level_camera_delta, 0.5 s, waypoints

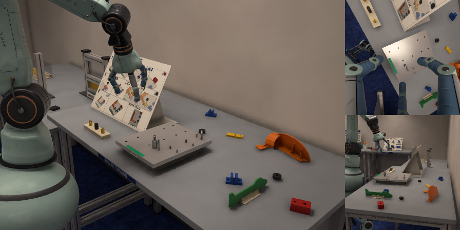R -129 364 1099, 13 95 29, 98 -7 -20, 80, tips 0 -54 147, 39 23 147, -39 23 147. Base. Camera 612, 0 38 92, 100 -1 0

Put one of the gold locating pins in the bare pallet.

R425551601466433500463t500521500i485492500m515492500 B500500500
